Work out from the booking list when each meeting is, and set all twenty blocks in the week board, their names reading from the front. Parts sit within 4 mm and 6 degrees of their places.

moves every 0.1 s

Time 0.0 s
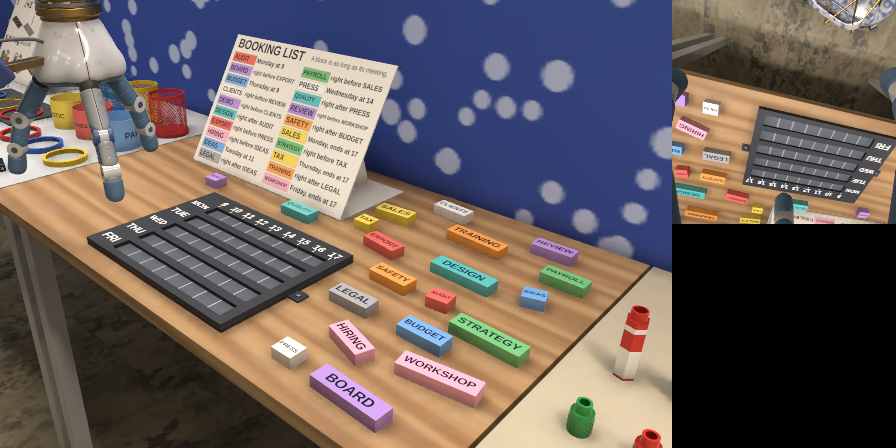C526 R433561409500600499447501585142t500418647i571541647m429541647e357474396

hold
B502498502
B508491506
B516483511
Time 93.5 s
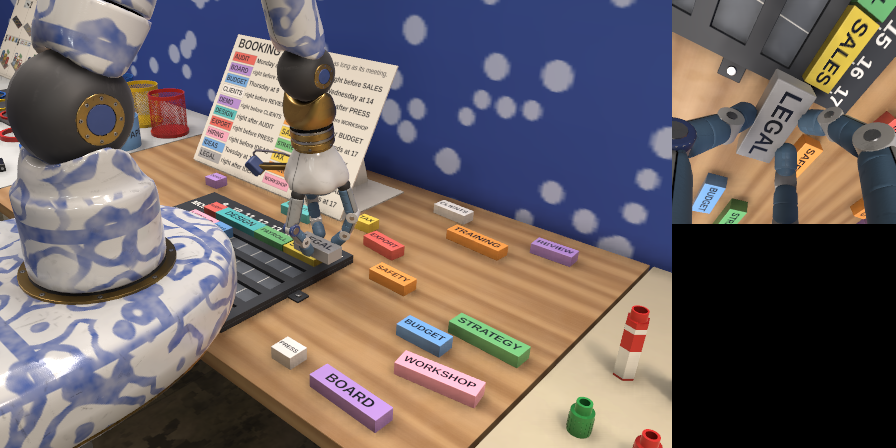C526 R491608460508599508567489573031t500469647i517511647m484511647e464471431

R462500532
R462499531
R462500531
R463501531500500501500
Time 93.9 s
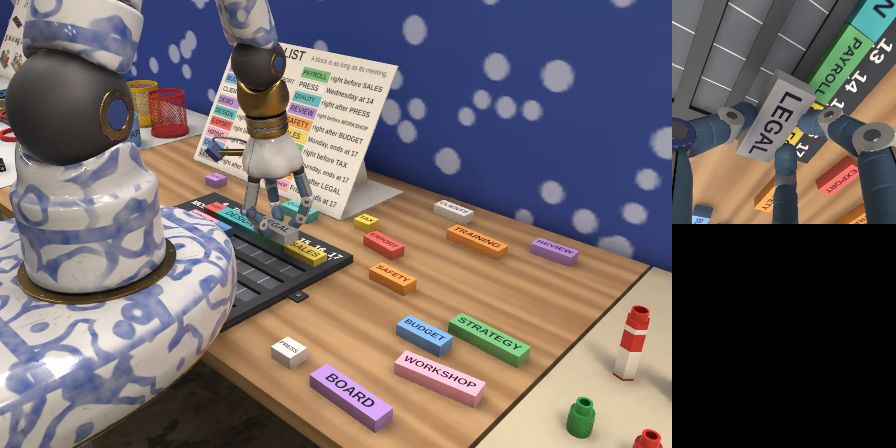C526 R475608474508599508567489573031t500469647i517511647m484511647e451472440

R466505530
R470510526
R480516517500500500500
R490520508
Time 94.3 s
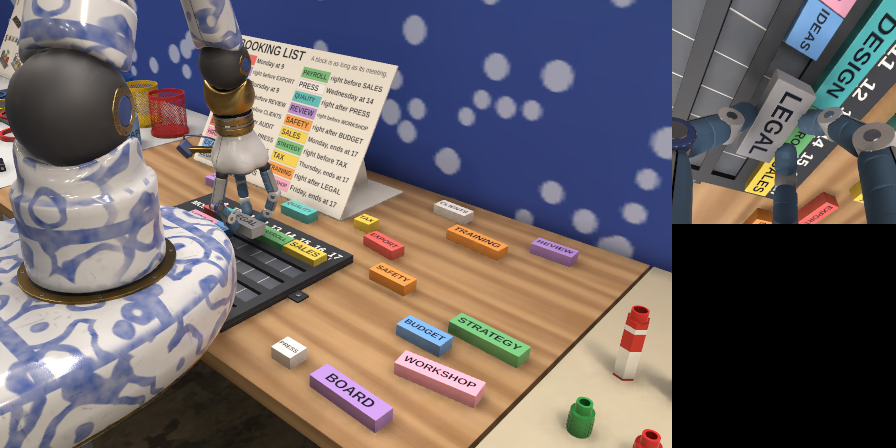C526 R462613484507599507568490573031t500469647i517511647m484511647e442477448

R496517503
R499512501
R500506500
hold
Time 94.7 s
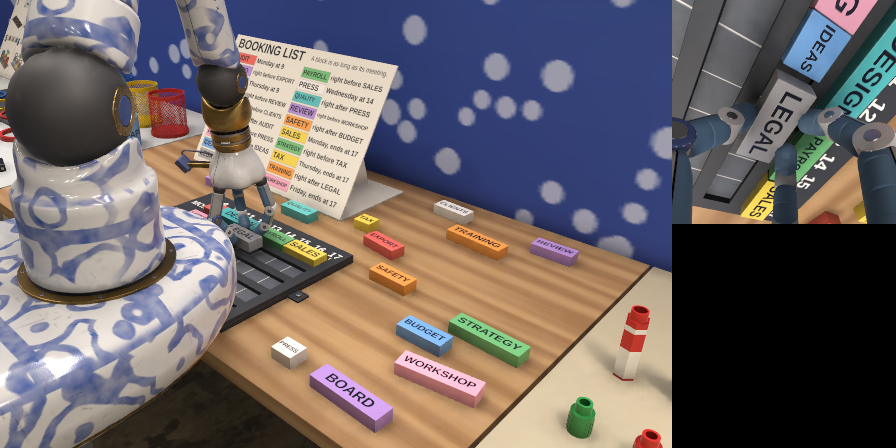C526 R461618485507599507568490573031t500469647i517511647m484511647e443481453

hold
hold
hold
R499500501
R498500502500501499500
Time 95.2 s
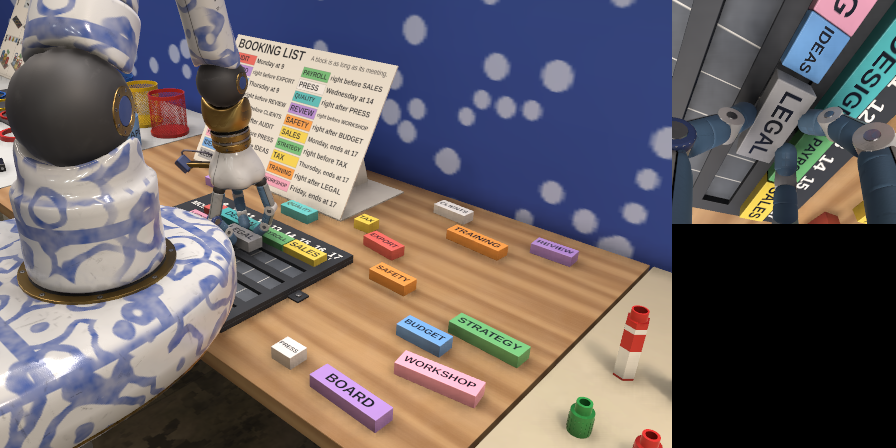C526 R461618485507599507568490573031t500469647i517511647m484511647e443481453

R498501502
R498501502500501499500
R499501501500501499500
hold
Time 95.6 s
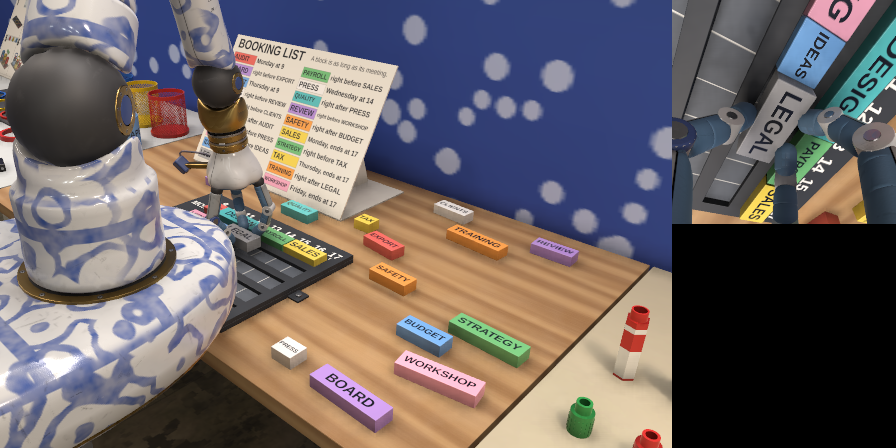C526 R460619486509599507569489572031t500469647i517511647m484511647e440481454

hold
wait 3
R500500499
R500501499
R500501500
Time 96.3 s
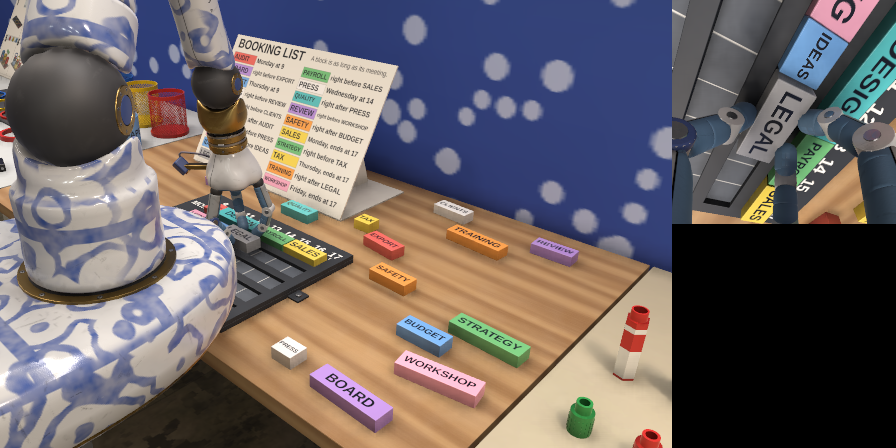C526 R460619486509599507569489572031t500469647i517511647m484511647e440481454

R500501500
R499501500
R499501500
R499501501
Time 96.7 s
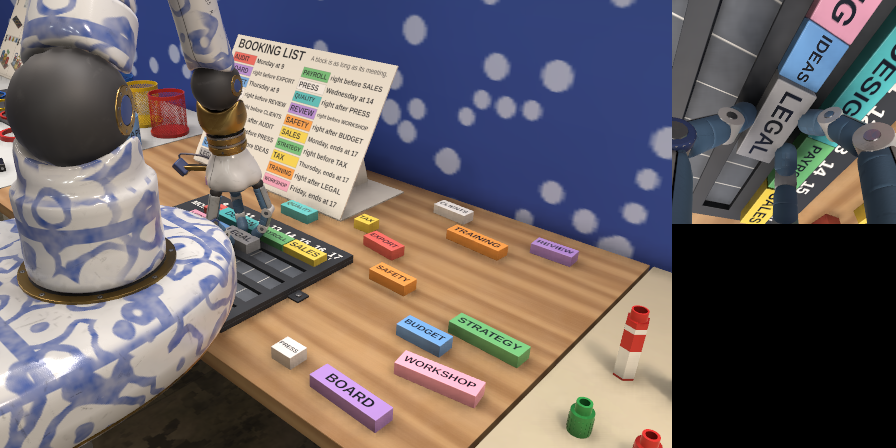C526 R460620486509599507569489572031t500469647i517511647m484511647e440482455

hold
hold
hold
R500500500t500493500i503502499m497502499
hold
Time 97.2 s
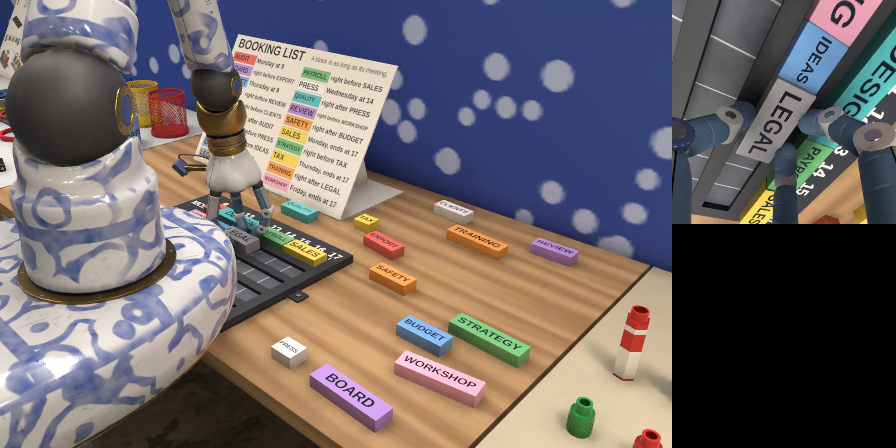C526 R460620486509599507569489572034t500466647i518511646m484511647e440482455

Rt500493500
Rt500492500i504502500m496502500
Rt500493500i502501501m497500501
Rt500494500i501500501
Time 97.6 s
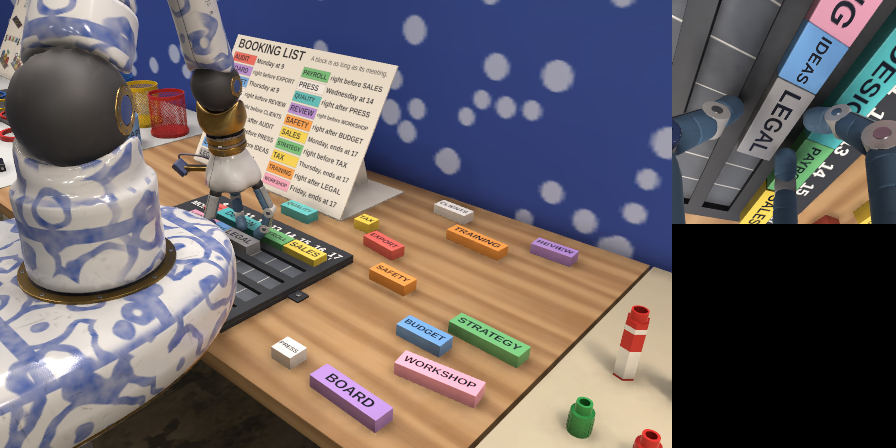C526 R460620486509599507569489572045t500457647i521513646m479513647e440482455

hold
hold
Rm500500499
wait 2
R500496500
R501491500
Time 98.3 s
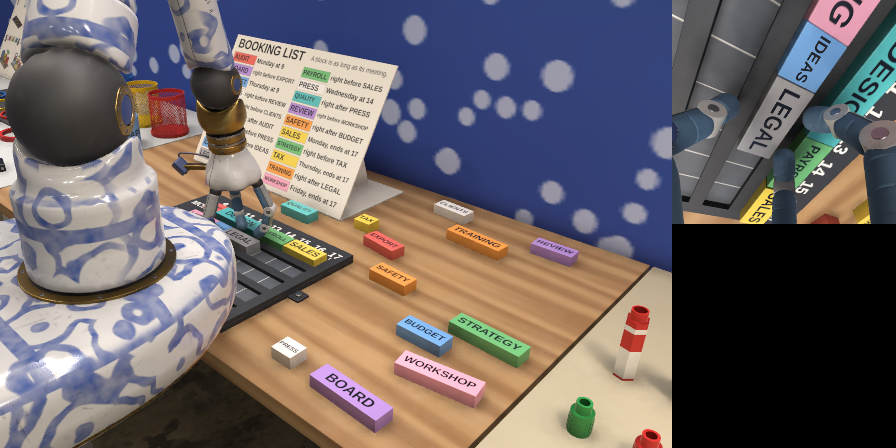C526 R460619486509599507569489572047t500455647i521513647m479513646e440482455

R505484500
R511481500
R524484501
R537490502
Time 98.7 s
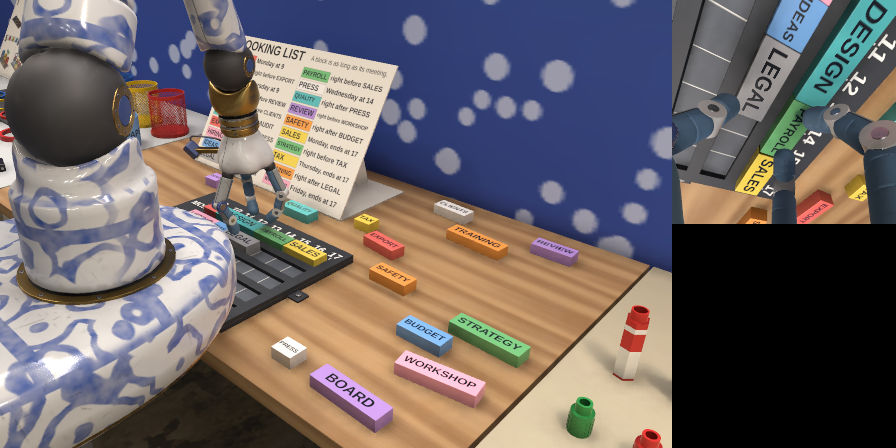C526 R467612487509599508569488572047t500455647i521513647m479513646e442477450

R546495503500501500500
R549498503
R551499503500501500500
R551499503
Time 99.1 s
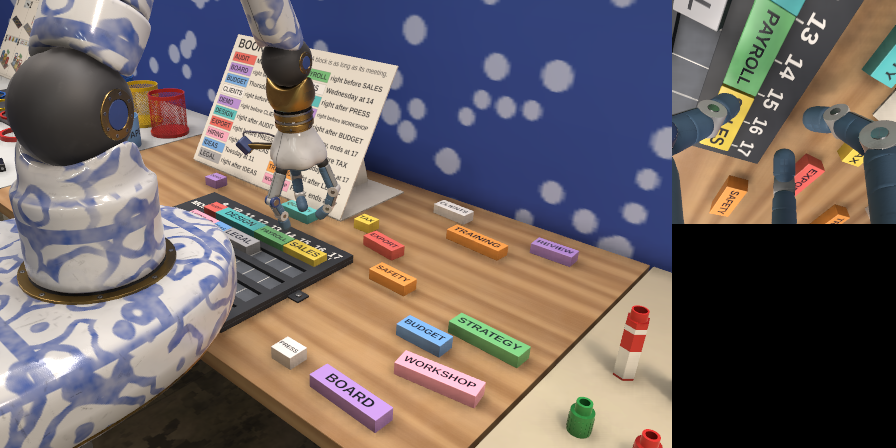C526 R488611488508599507570489571047t500455647i521513647m479513646e455479449

R550499502500501500500
R549499502
R550500502501501499500
R551500502501502499500e524514501
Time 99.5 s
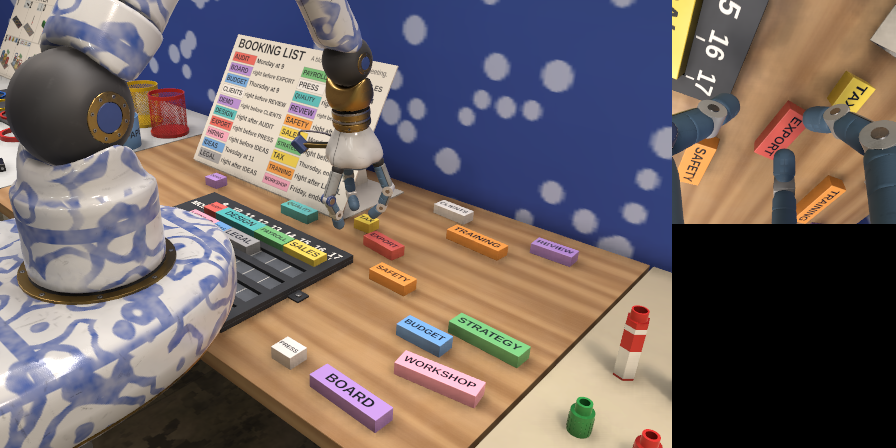C526 R510611489508599507571489570047t500455647i521513647m479513646e468484448

R550500503
R550500503500501500500
R550500502501501500500
R549500502
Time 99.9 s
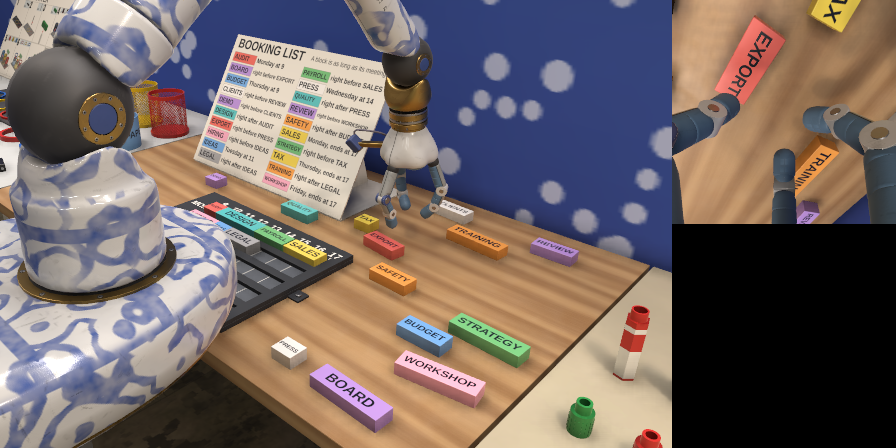C526 R532611490508599507572489569047t500455647i521513647m479513646e479492448

R549500502501501499500
R549500503
R547501503500501500500
R543503502
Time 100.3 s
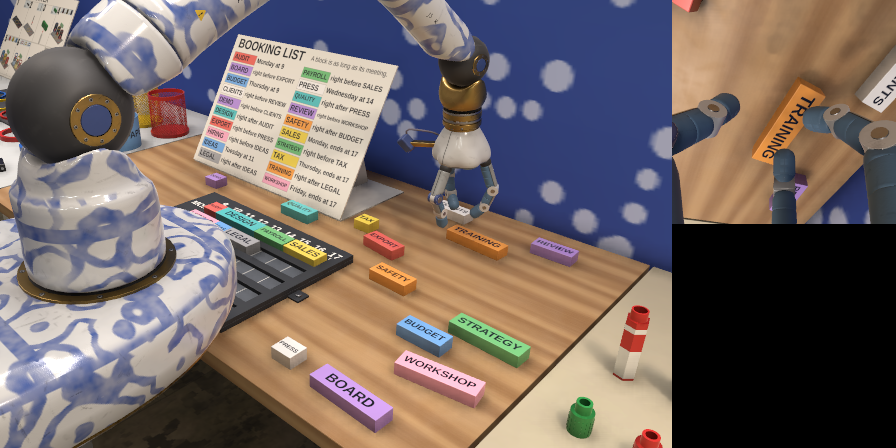C526 R553611492507600507573490568047t500455647i521513647m479513646e490504447

R535507501
R525510501
R512510501
R504509501
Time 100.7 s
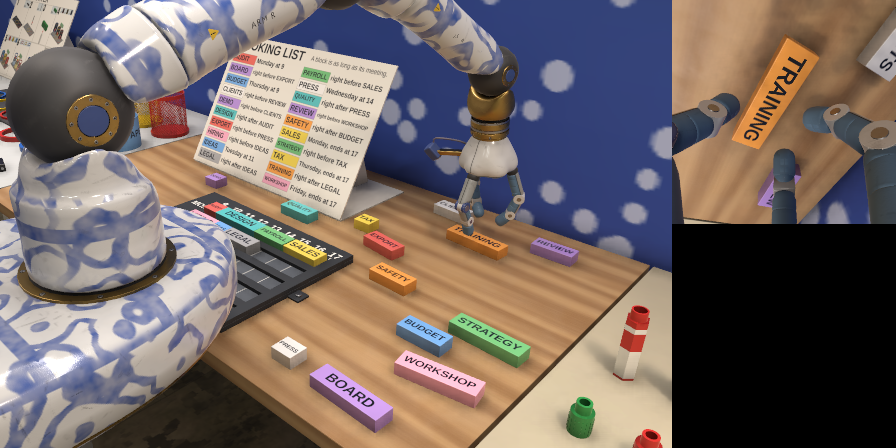C526 R561615492507599507573490568047t500455647i521513647m479513646e497514447

R500505501501500499500
hold
R500500500
hold
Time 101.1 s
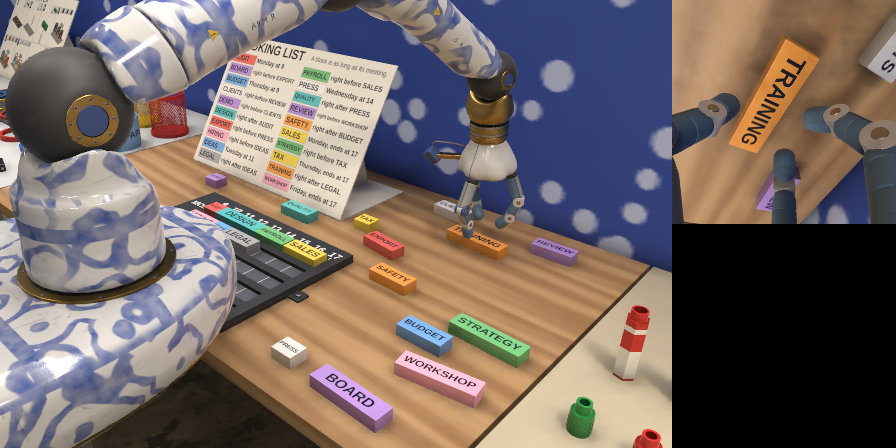C526 R561616492508599508573489568047t500455647i521513647m479513646e497515447

hold
R500501500
R500503500
R499507500
R499510500
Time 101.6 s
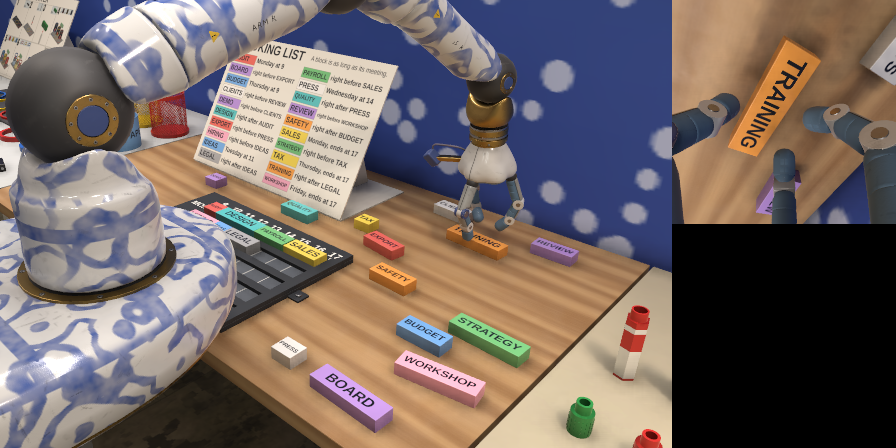C526 R561618492508599508573489568047t500455647i521513647m479513646e497516447

R499511501
R500510501
R500507501
R499505500
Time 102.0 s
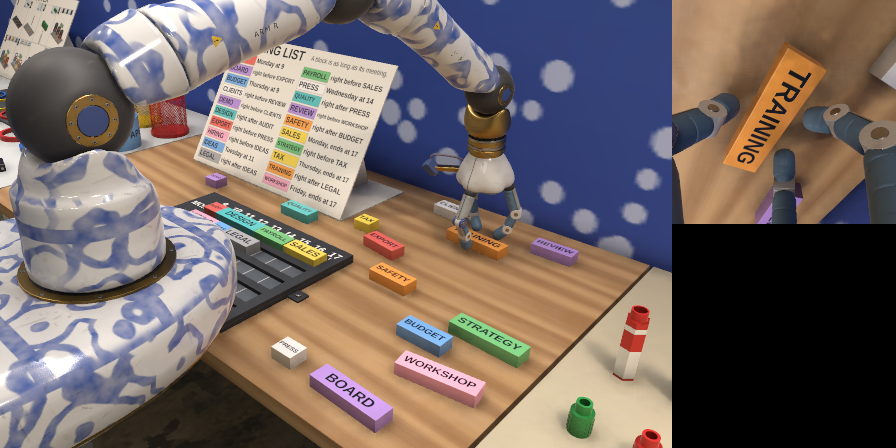C526 R561622493508599508573489568047t500455647i521513647m479513646e498519448

hold
hold
hold
Rt500508500i497498500m503498500
hold
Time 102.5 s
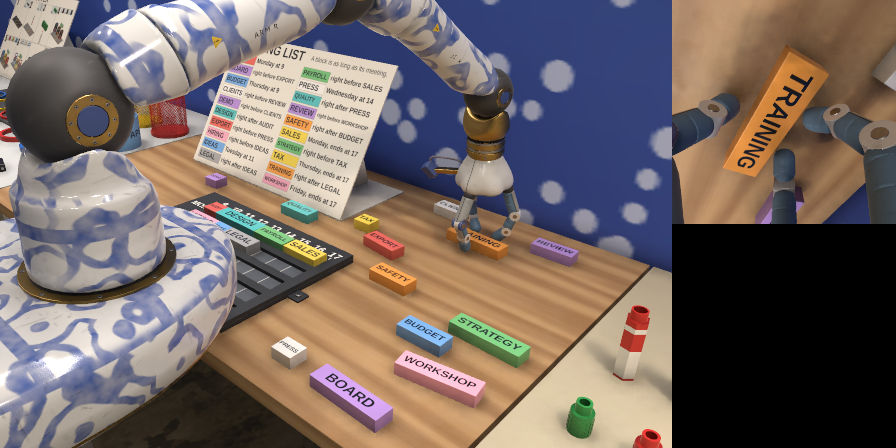C526 R561623493508599508573489568045t500456647i521512647m479512646e498519448

Rt500508500
Rt500507500
Rt500507500
Rt500507499
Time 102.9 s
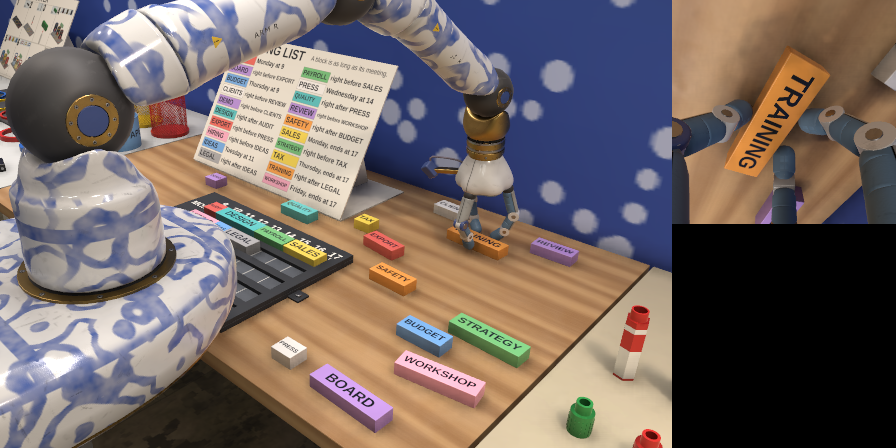C526 R561623493508599508573489568036t500465647i518511647m482511646e498519448

Rt500508499
Rt500509498i500499500
Rt500510498i500497500m500498501
Rt500511497i500496499m500496501
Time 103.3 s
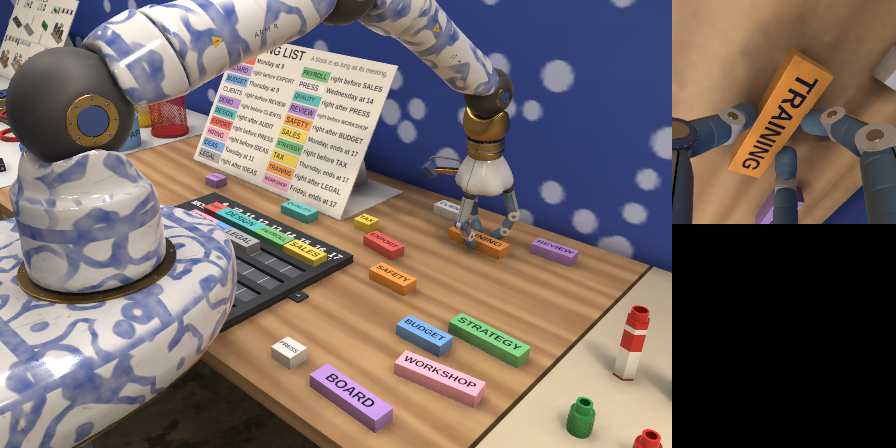C526 R561623493508599508573489568034t500470647i518512647m482513647e498519448

Rt500511496i500494498m500494500
Rm501493499
Ri498493498m502493498
R500496500
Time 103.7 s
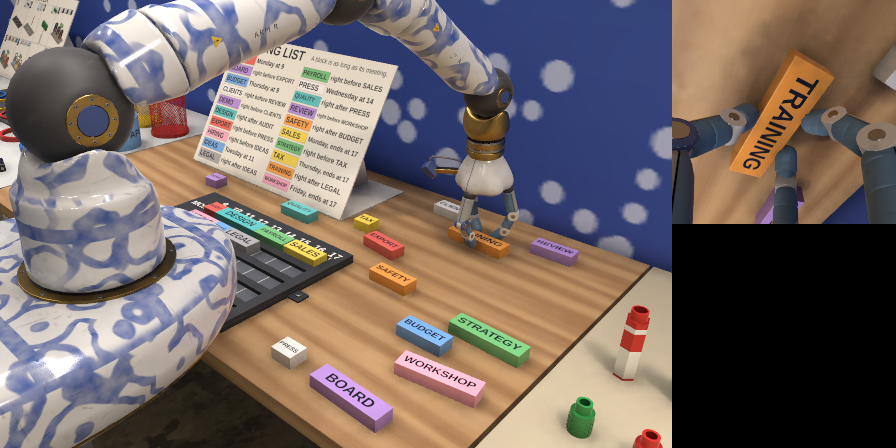C526 R561623493508599508573489568033t500471647i518512647m482512648e498519448

R500491500
R499484500
R497477499
R488474496
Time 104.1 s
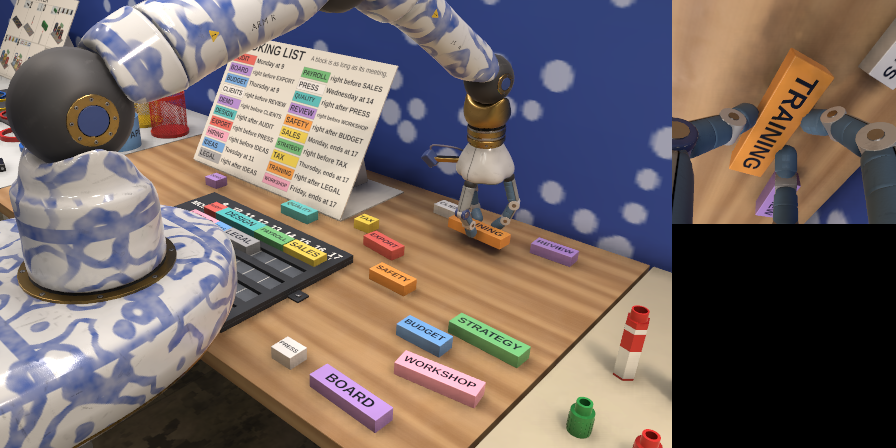C526 R561618493508599508573489568033t500471647i518512647m482512647e497514447

R478474494
R466481491500499500500
R458490489
R455496488499499501500
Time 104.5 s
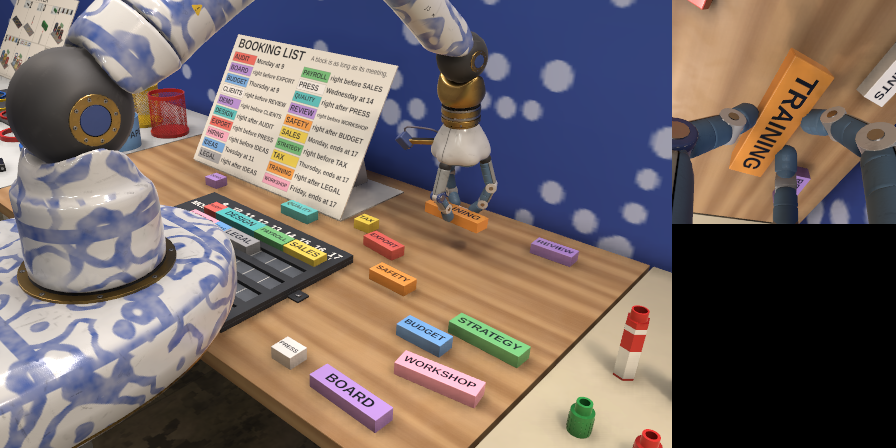C526 R547609489509599509572488568033t500471647i518512647m482512647e488498445

R454498488499499501500
R454499488499499501500
R454500488499499501500
R454500488499499501500
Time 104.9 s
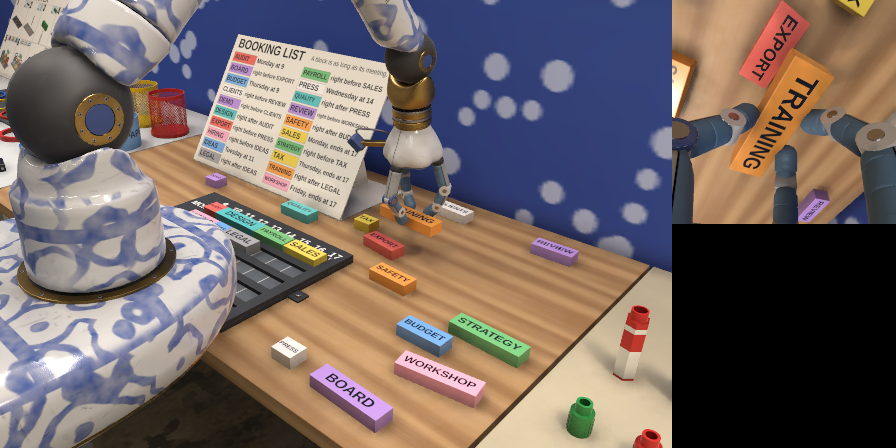C526 R530608484509599508571488569033t500471647i518512647m482512647e479487443

R454500488
R454500488499499501500
R455500489499498501500
R455500489
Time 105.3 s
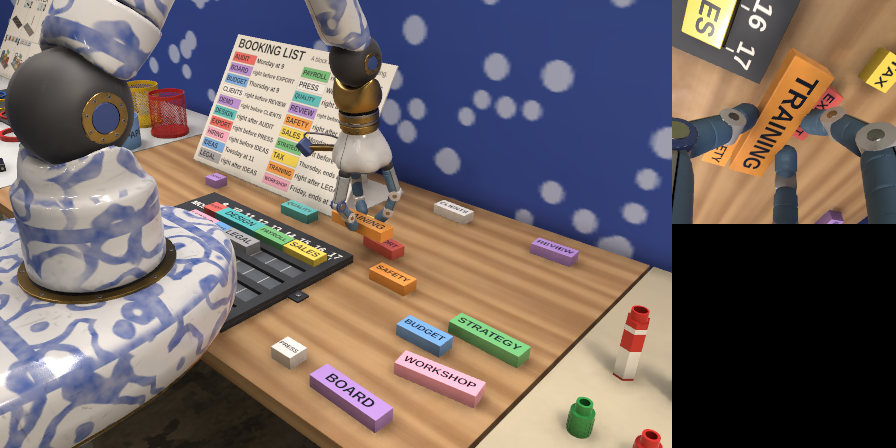C526 R508609478508599508570489571033t500471647i518512647m482512647e469479441

R455501488500499501500
R455501488500499501500
R455502489499499501500
R458506490499499501500
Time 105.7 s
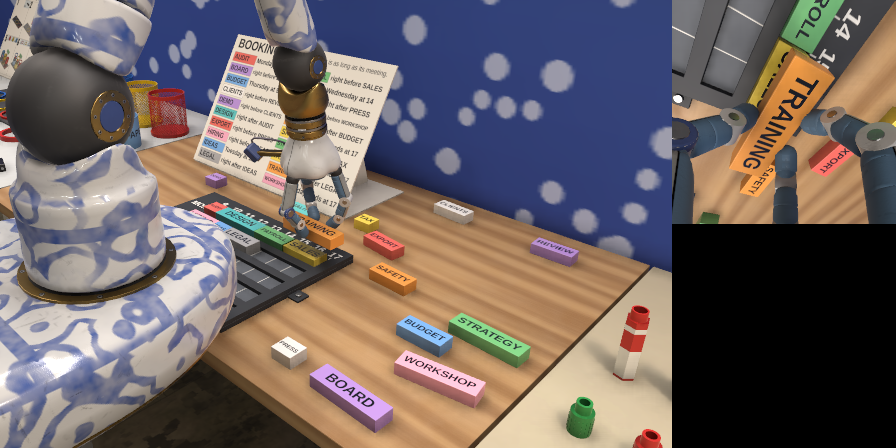C526 R488609473508599508569489572033t500471647i518512647m482512647e459474440

R464511490
R477517493
R488520497
R496517500
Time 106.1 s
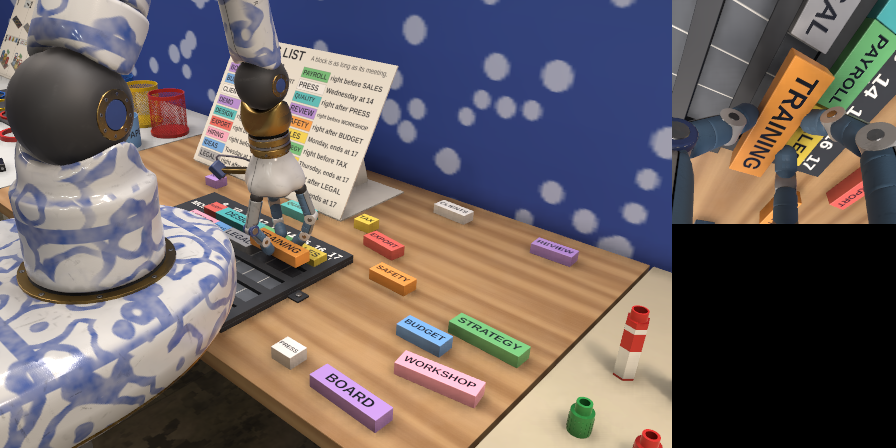C526 R477616470507599507569490572033t500471647i518512647m482512647e457477445

R499511500
R500505499
hold
hold
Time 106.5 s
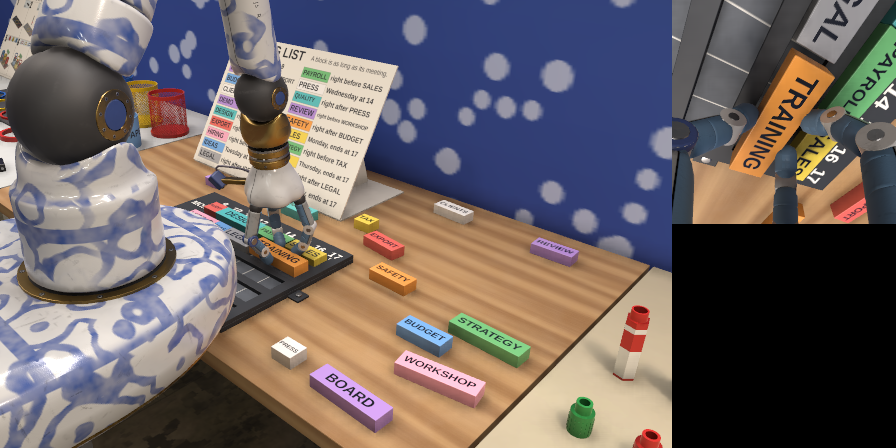C526 R477619470507599507569490572033t500471647i518512647m482512647e458479447

R499499501499499500500
R498500501
R498500501499500499500
R499500501499500499500
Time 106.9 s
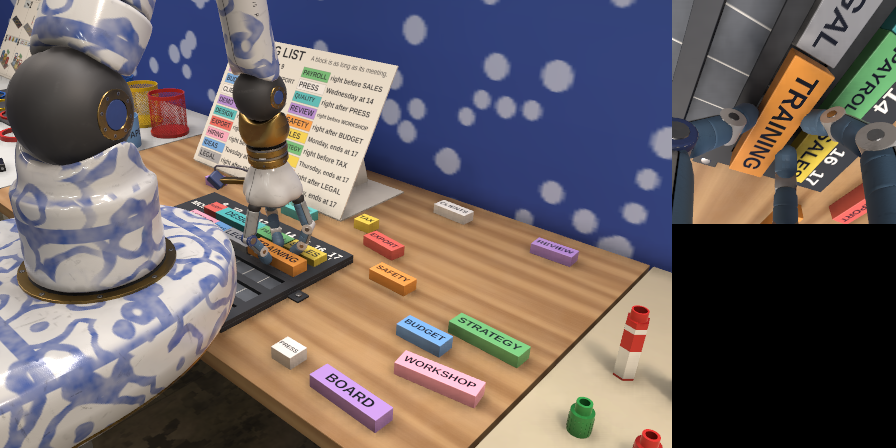C526 R476619470508600506568490573033t500471647i518512647m482512647e457479448

hold
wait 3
R499500500
hold
R500501500
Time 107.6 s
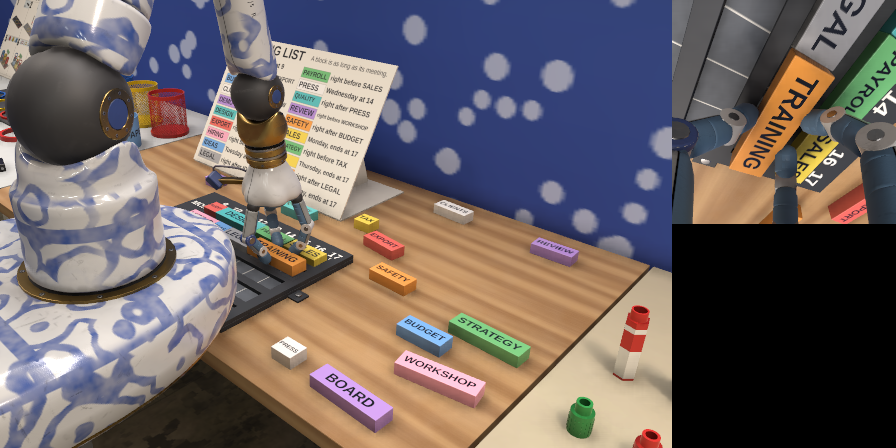C526 R476619471508600506568490573033t500471647i518512647m482512647e456479448

R500501500
R500501500
hold
R500501500
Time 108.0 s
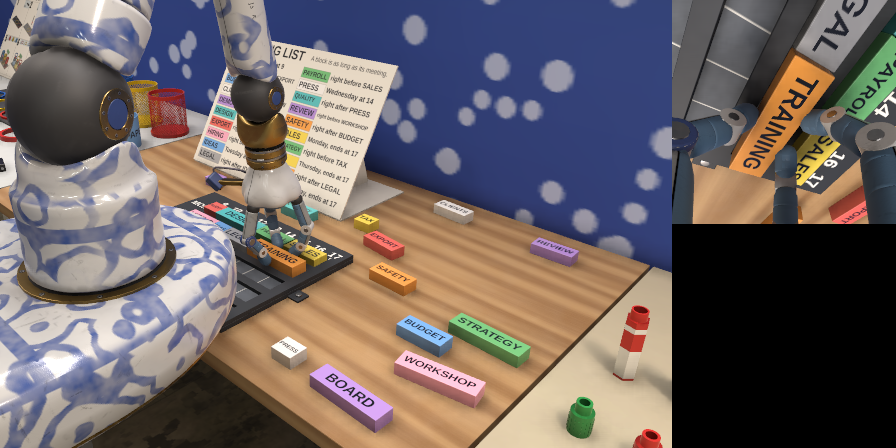C526 R476620471508600506568491573033t500471647i518512647m482512647e456480449

hold
R500501500
hold
hold
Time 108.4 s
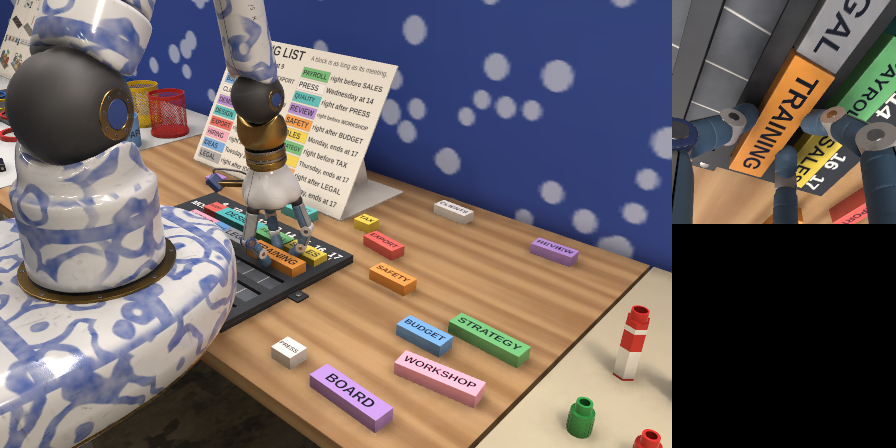C526 R476620471508600506568490573033t500471647i518512647m482512647e456480449

hold
Rt500494500i503502500m497502500
Rt500495499i503502499
Rm497502499
Rt500494500i504502500m497502500
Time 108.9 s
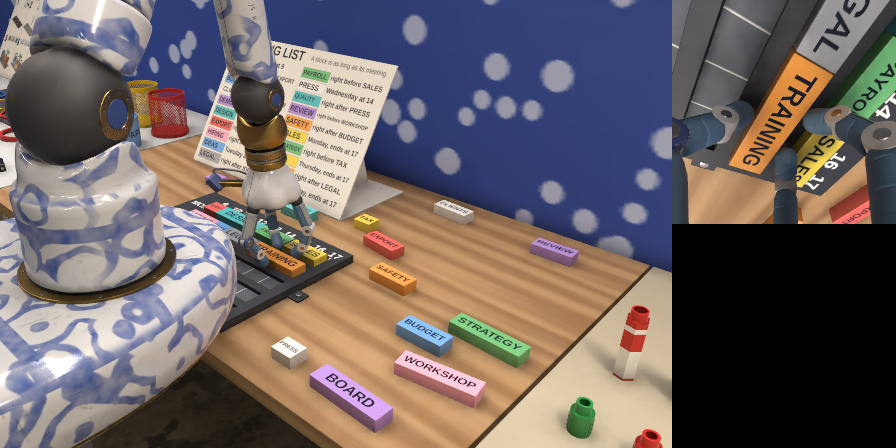C526 R476620471508600506568490573040t500466646i520514646m480514647e456480449

Rt500492501i502500501m498500500
Rt500492501
Rt500494500m499499500
Rt500497500i500499500
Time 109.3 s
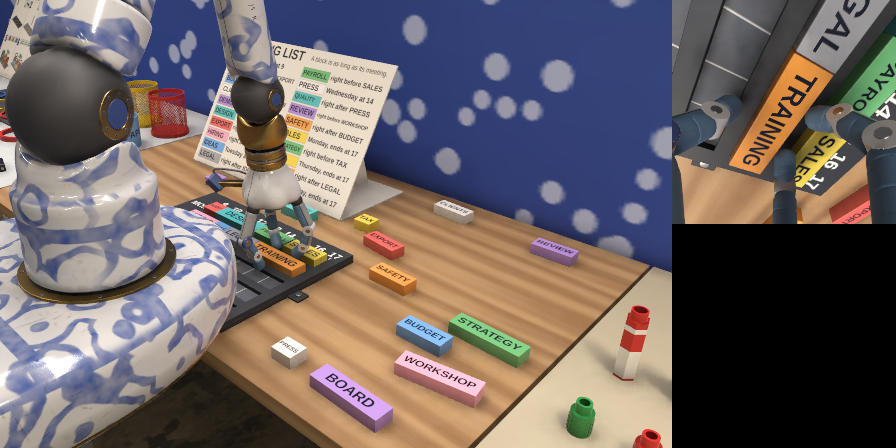C526 R476620471508600506568490573047t500457647i522514647m478514647e456480449

Rm499500500
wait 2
R500497499
R500493499
R500489500
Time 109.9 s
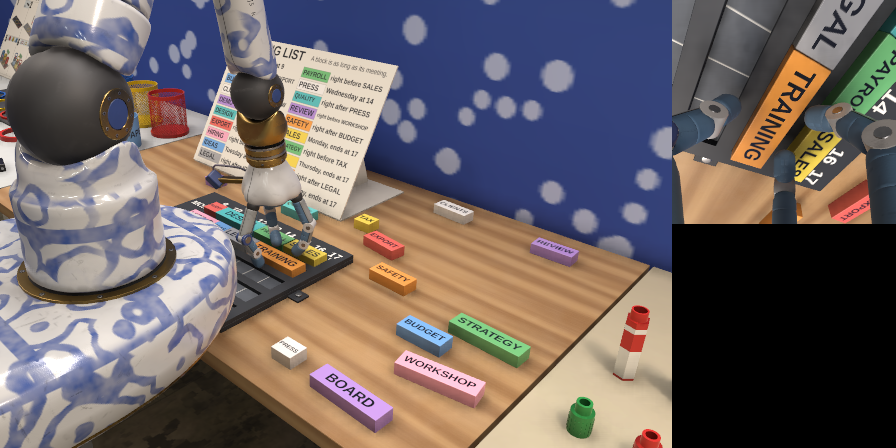C526 R476618470508600506568490573048t500456647i522513647m477514647e456479448

R500486500
R500484500
R500484500
R500488500
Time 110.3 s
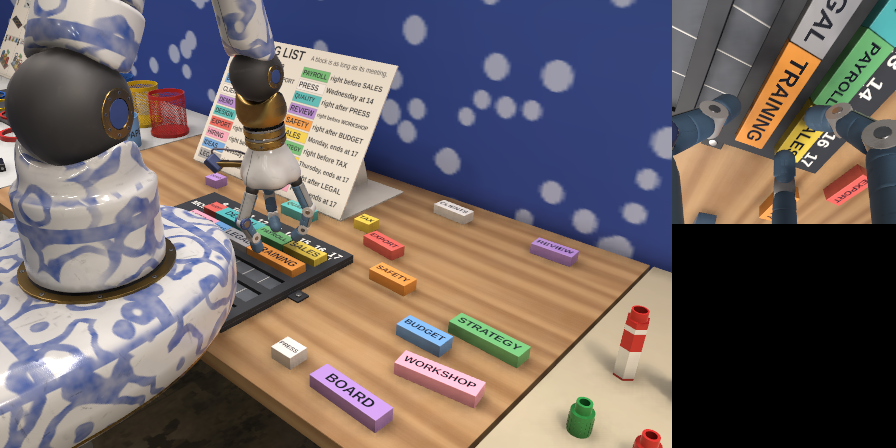C526 R476612471508600506568490573048t500456647i522513647m477514647e452474443

R500492500
hold
hold
hold
B499501500
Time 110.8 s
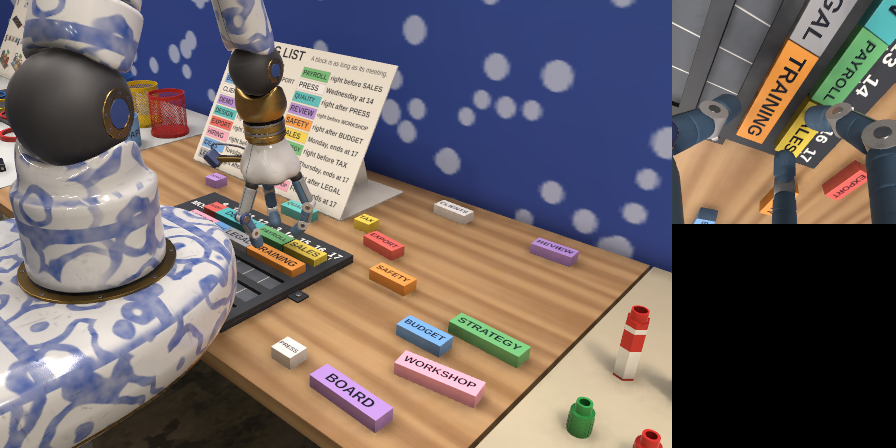C526 R476610471508600506568490573048t500456647i522513647m477514647e451473442

B496506500
R500499500 B492513500
R499499500 B488520500
B483525500
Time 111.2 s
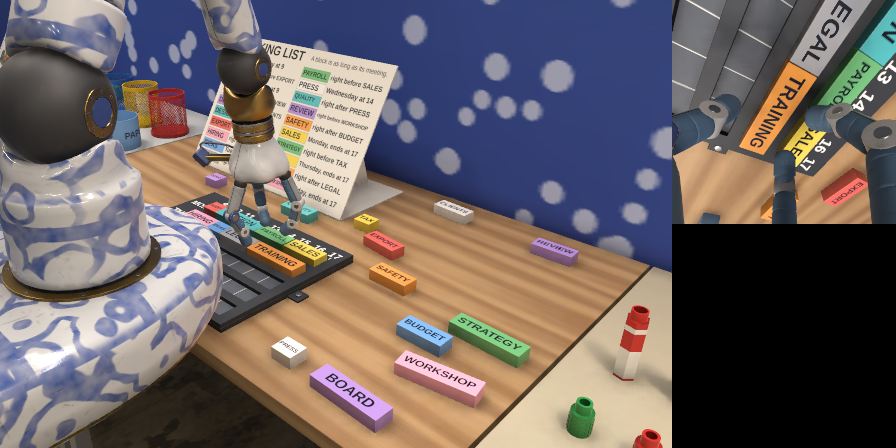C526 R472610471508600506568491573048t500456647i522513647m477514647e445473443

B481529500
B479532500
B478534500
B477534500
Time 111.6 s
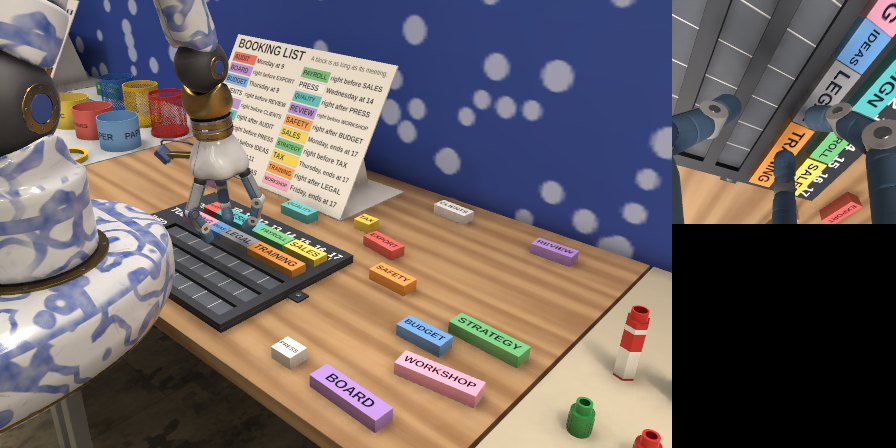C526 R454610474508600506568491573048t500456647i522513647m477514647e429473445

B479532500
B481529500
B484525500
B487520500
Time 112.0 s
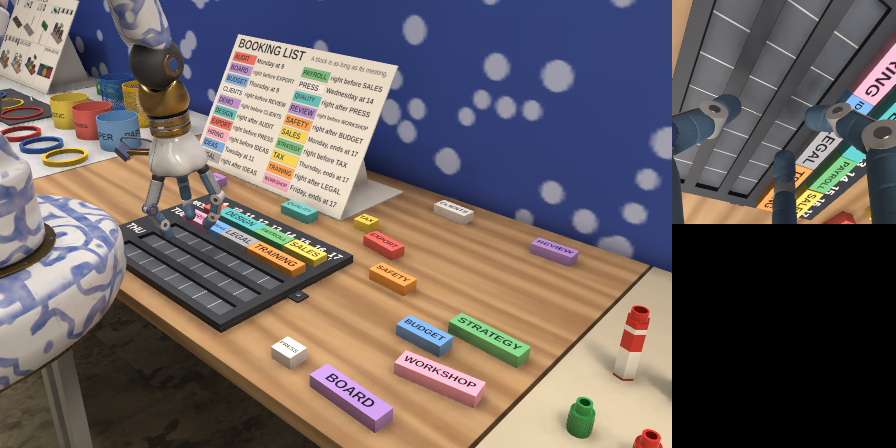C526 R439610477508600506568490573048t500456647i522513647m477514647e415473448

B491514500
B496506500
hold
hold
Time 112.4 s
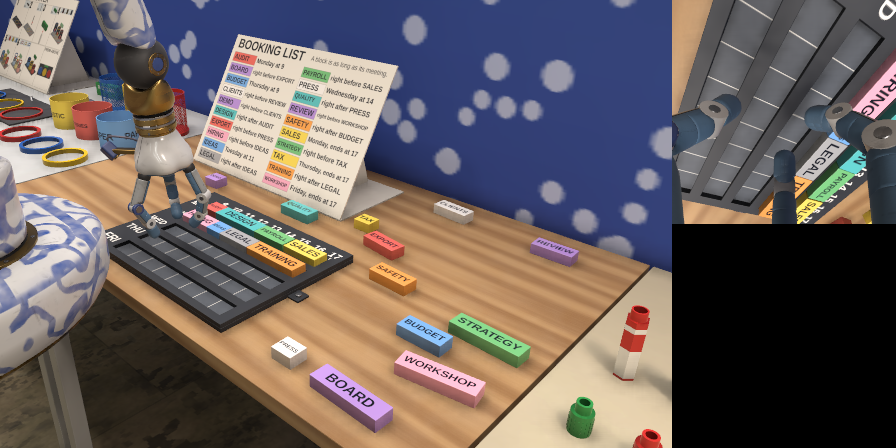C526 R435610477508600506568490573048t500456647i522513647m477514647e410473449

hold
R502500497
R506500492
R511499486
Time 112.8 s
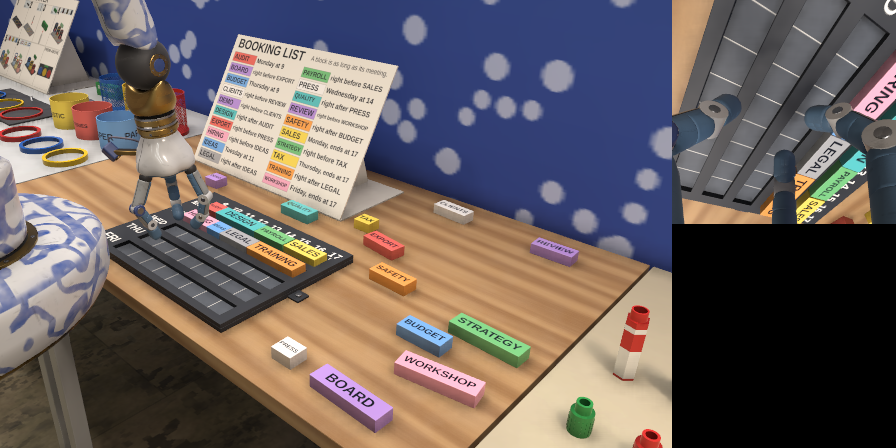C526 R436610476508600506568490573048t500456647i522513647m477514647e411473448

R516499481
R522499474500501500500
R527499468
R530500463
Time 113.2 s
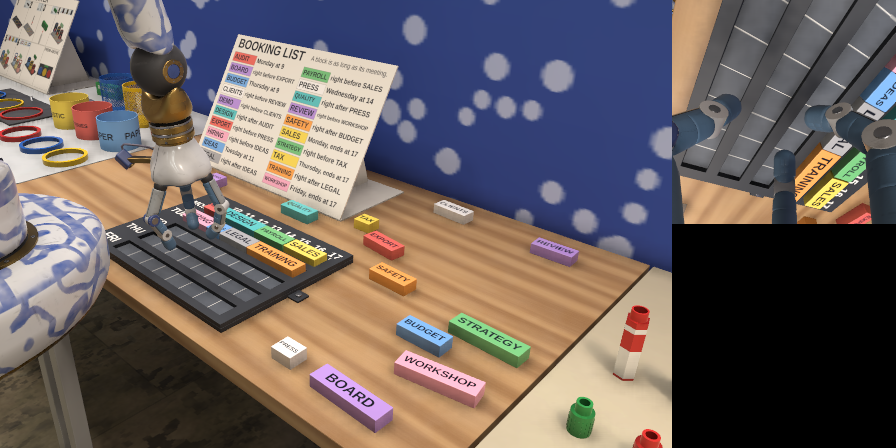C526 R445610465508600506568490572048t500456647i522513647m477514647e420471441

R532500461
R532500461501501500500
R532500461
R533500461
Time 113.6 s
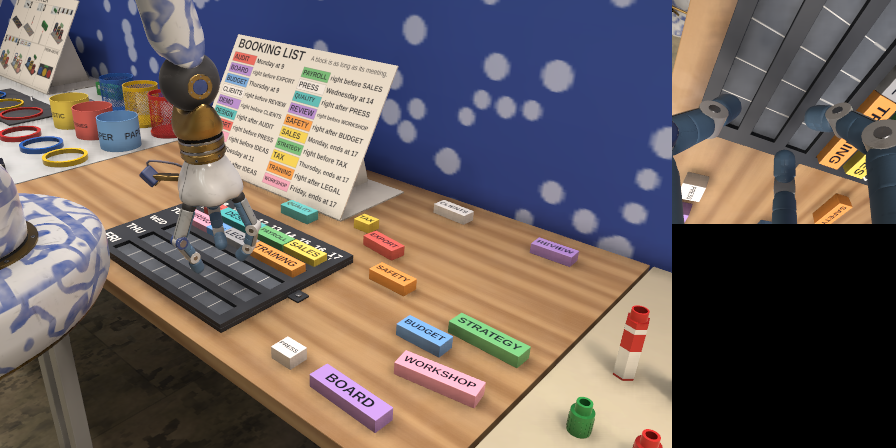C526 R459610449508599507569490572048t500456647i522513647m477514647e432471428

R532500462
R532500461500501500500
R533500461
R533500461
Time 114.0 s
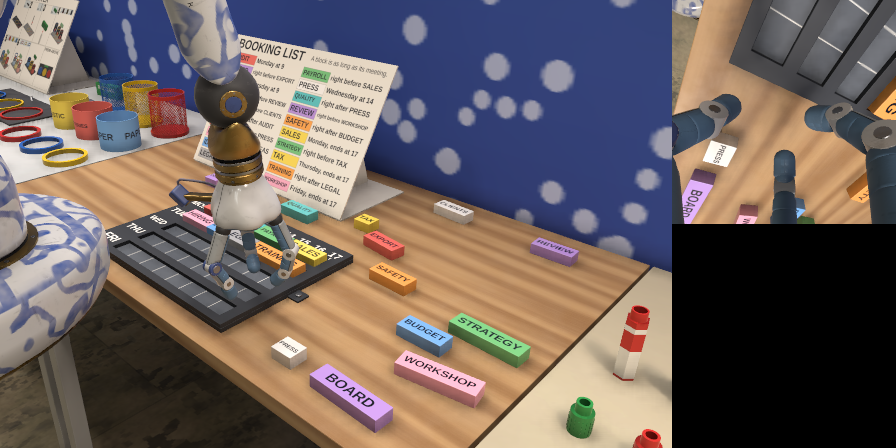C526 R473610432507599508569489571048t500456647i522513647m477514647e441473414

R532500461500501499500
R532499462
R532500461
R533500461500501500500
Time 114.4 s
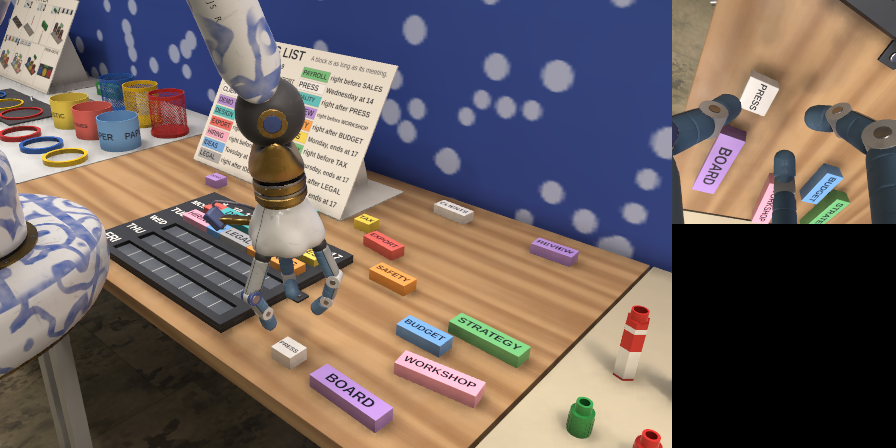C526 R488610415508599508570489571048t500456647i522513647m477514647e446476401

R532500461
R530501463
R527503467
R521508474
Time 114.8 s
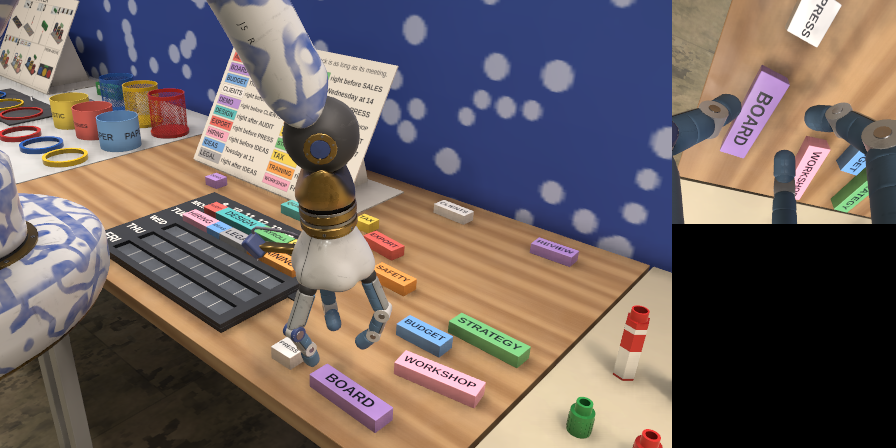C526 R499610401507599508570489570048t500456647i522513647m477514647e451481390

R514513482
R507513491
R502510498
R500505500
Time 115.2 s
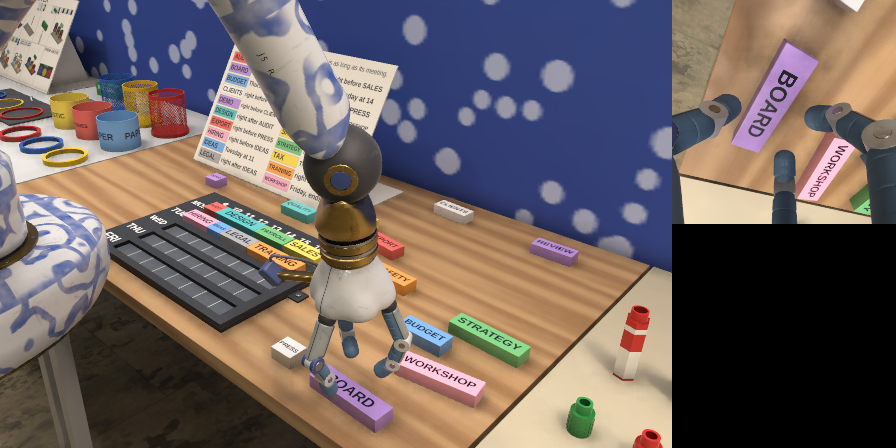C526 R505616395507599508570489570048t500456647i522513647m477514647e455486387

hold
R500500500
hold
R500500501501500500500
R500501501
